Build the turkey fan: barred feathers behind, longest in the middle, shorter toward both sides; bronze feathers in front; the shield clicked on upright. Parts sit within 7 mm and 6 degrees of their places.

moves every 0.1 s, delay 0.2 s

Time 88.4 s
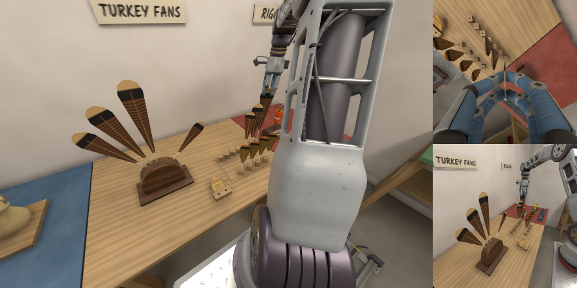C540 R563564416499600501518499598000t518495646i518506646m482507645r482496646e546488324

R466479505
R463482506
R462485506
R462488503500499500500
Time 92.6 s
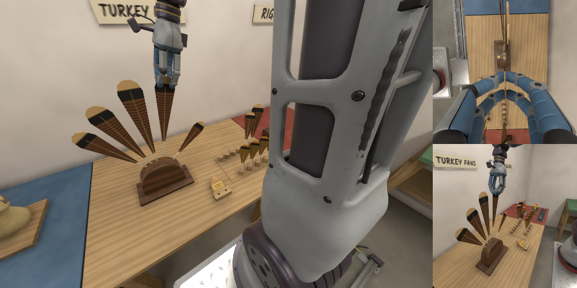C540 R463539364477597488450499587000t518495646i518506646m482507645r482496646e523474288

R500503498
R499503499
Rt500528482m499462471
R500501500
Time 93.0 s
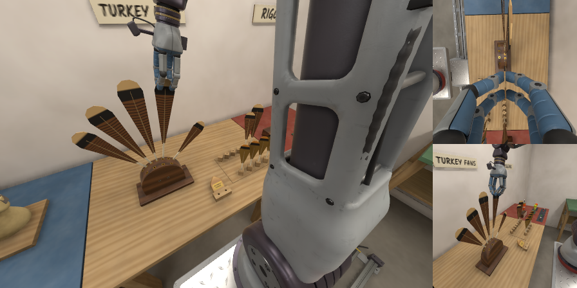C540 R463540362477597488450499587000t518495646i518506646m482507645r482496646e523473287

hold
hold
hold
hold
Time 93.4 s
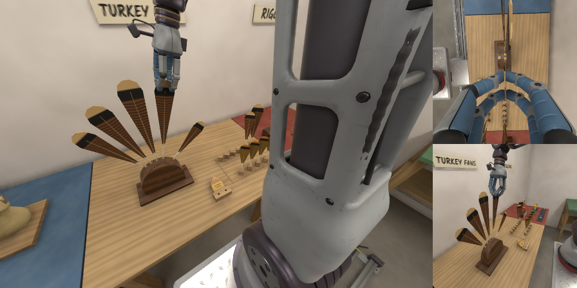C540 R463541362477597488450499587000t518495646i518506646m482507645r482496646e523473287

hold
R499499500
hold
R499499500
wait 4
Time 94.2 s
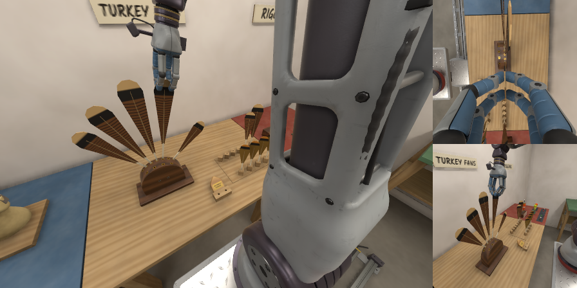C540 R463541362477597488450499587000t518495646i518506646m482507645r482496646e523473288

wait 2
R500500499
R500501499
hold
R501501500
R501501499
R500502499
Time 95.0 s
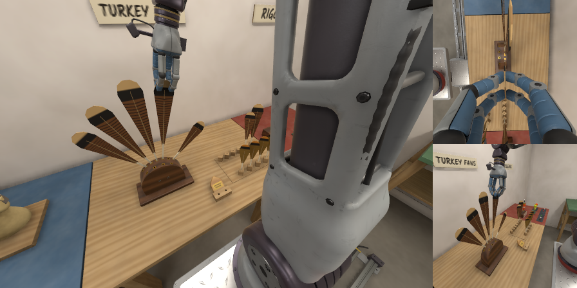C540 R463541362477597488450499587000t518495646i518506646m482507645r482496646e523473287

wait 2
R499502501
R499503501
R499504500
hold
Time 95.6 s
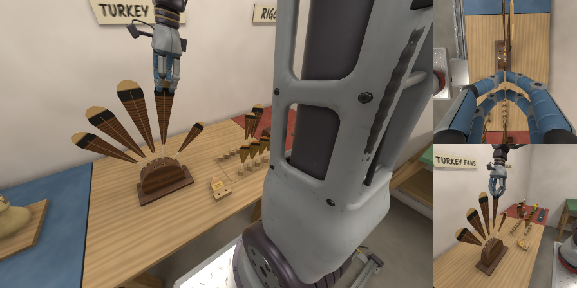C540 R463541362477597488450499587000t518495646i518506646m482507645r482496646e523473287

R499505500
Rt501527482i499459468m499462471r499537472
R499506499
hold
Ri499460469m499462471r499537472
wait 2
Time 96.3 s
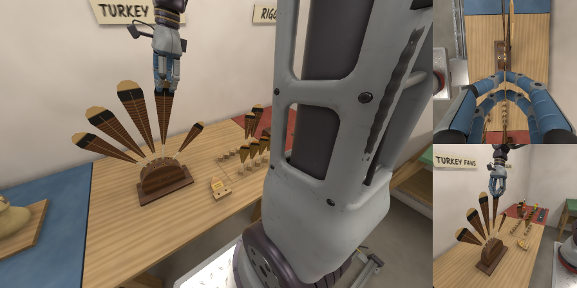C540 R463541362477597488450499587000t519495646i518506646m482506645r482496645e523473287

R499504500
R500502500
R500500500
R499498500
R499497501
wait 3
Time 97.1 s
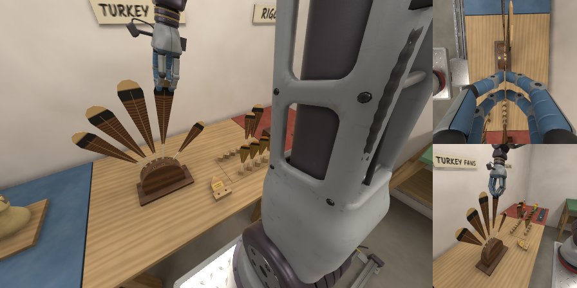C540 R463541362477597488450499587000t519495646i518506646m482506645r482496645e523473287

hold
R500500501
hold
hold
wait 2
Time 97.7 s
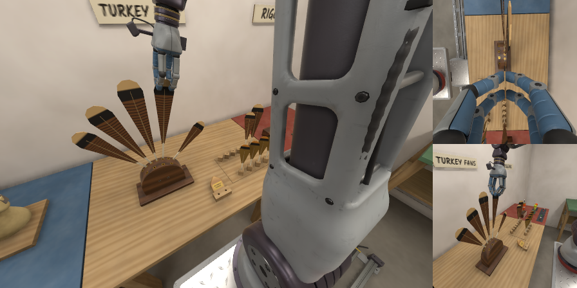C540 R463540363477597488450499587000t519495646i518506646m482506645r482496645e523473288

hold
hold
hold
R499501500
hold
R499502500
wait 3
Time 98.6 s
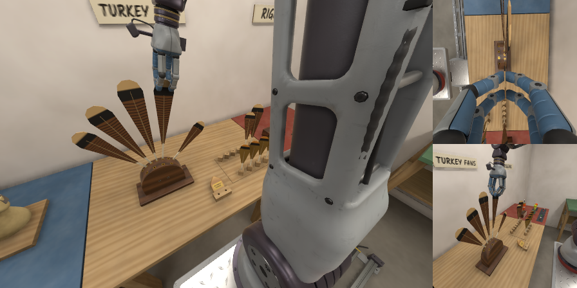C540 R462541362477597488450499587000t519495646i518506646m482506645r482496645e523473288

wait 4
R501501499
hold
R500501500
R500501500
R500502500t500527483i499459468
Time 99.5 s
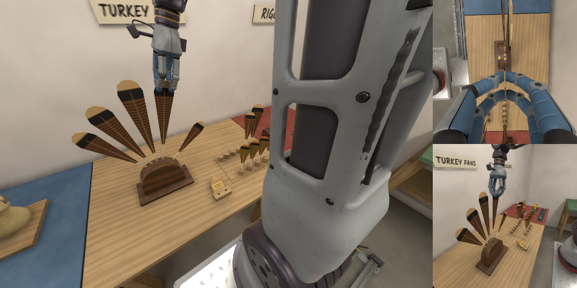C540 R463541362477597488450499587000t519495646i518506646m482506645r482496645e523473288

R500502500
R499502500
R499501500
R499502500
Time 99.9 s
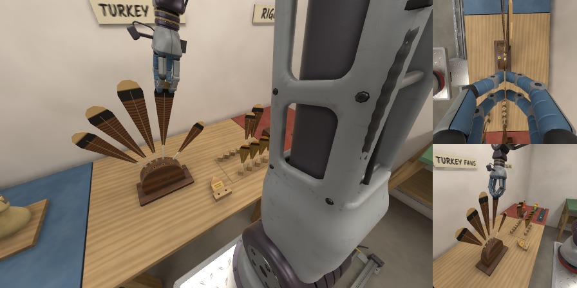C540 R463542362477597488450499587000t519495646i518506646m482506645r482496645e523473288

hold
R500501500
R500501500
hold
hold
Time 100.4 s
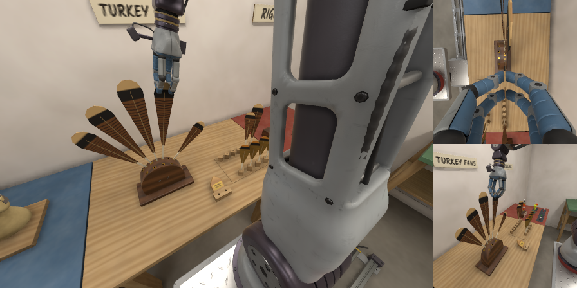C540 R462543362477597488450499587000t519495646i518506646m482506645r482496645e523473288

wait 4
R500502500
R500503500
R499504499
R498505499
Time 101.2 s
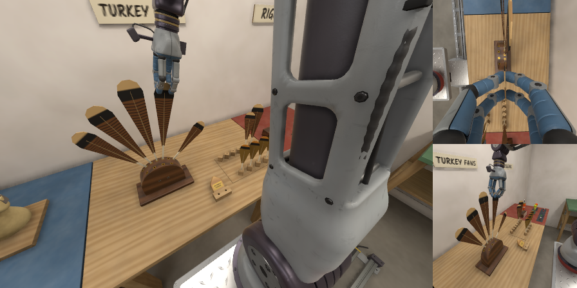C540 R462543362477597488450499587000t519495646i518506646m482506645r482496645e523473288

R498506499
R498506499
R498506499
R499507499
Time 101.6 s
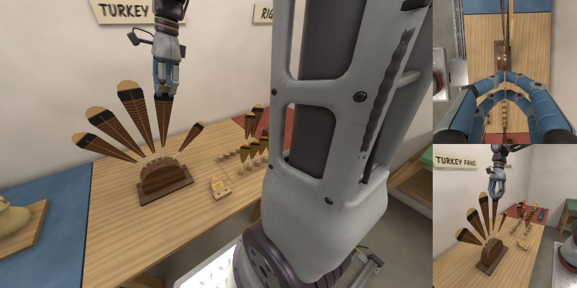C540 R462545362477597487450500587000t519495646i518506646m482506645r482496645e522474288

R499506499
R499505499
R499505499
R499504499
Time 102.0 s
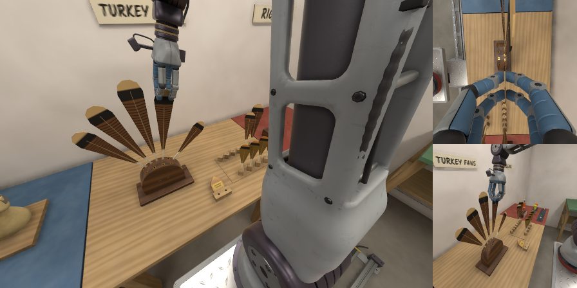C540 R461548361477597488450499587000t519495646i518506646m482506645r482496645e522474288

R499503499
R499502499
R499502500
R499503500
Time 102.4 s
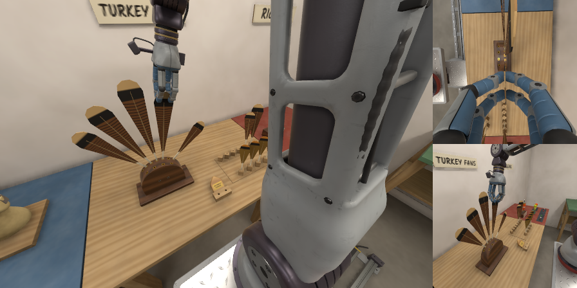C540 R461550361477597488450499587000t519495646i518506646m482506645r482496645e522474288

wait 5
R500502500t500515493i500477487m500478488r500521489
R500501500t500501500i500499500m500499500r500501500
Rt500499500i500501500m500501500r500499500
R500501500
R500500500t500500499i500500499m500500499r500500499
R500498500t500499499
R501495501t500495500i500504500m500504500r500496500
R502491501t500490500i500509500m500510500r500490500
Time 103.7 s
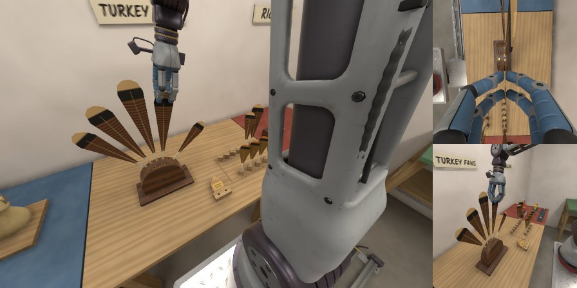C540 R461549361477597488450499587000t519493646i518508647m482509646r482493646e522474288

R503487502t500488500i500512500m500514501r500486500
R503486502t500492500i500509500m500509501r500490501
R502491502m500503501
Ri500501500
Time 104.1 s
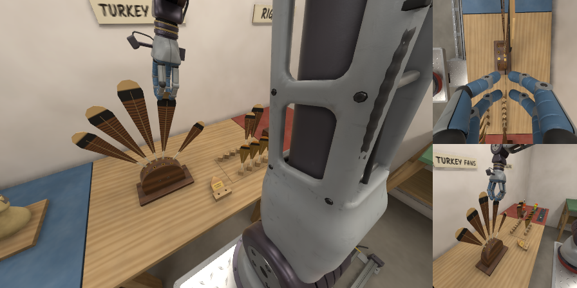C540 R461546362477597488450499587016t519483646i518516646m482517646r482485646e522473288

hold
hold
R501494500
R504487501
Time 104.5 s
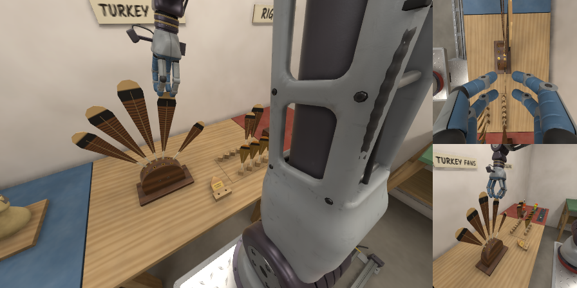C540 R462544362477597488450499587024t519480646i518520646m482520647r482480647e523473288

R510482504500501500500
R515482508500502500500
R525490513500504499500
R534501518500507497500
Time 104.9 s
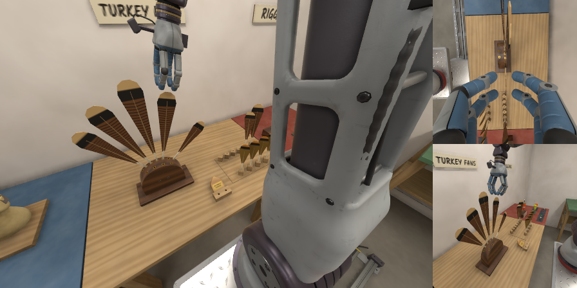C540 R465538363477597488451499587024t519480646i518520646m482520647r482480647e523473287

R537509519501508496500
R536513518501508496500
R536514518501509497500
R536514519500509497500
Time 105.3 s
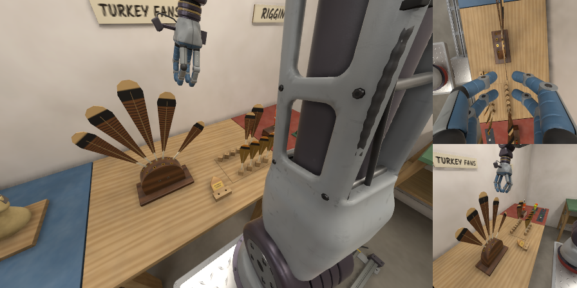C540 R479539371480597491460500592024t519480646i518520646m482520647r482480647e526473288

R536513520501508496500
R535512521501508496500
R535510519501508496500
R536510519501509496500
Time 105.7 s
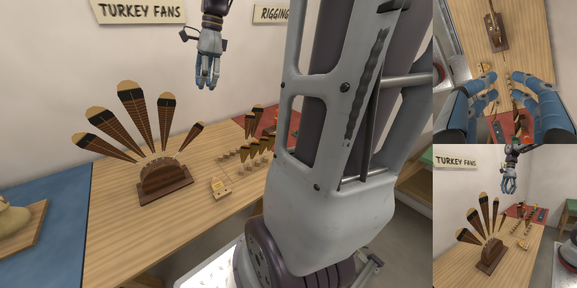C540 R494545379483598494472501596024t519480646i518520646m482520647r482480647e528474291

R537511519501509496500
R538513520500508497500
R538513520500508497500
R537513520501508496500
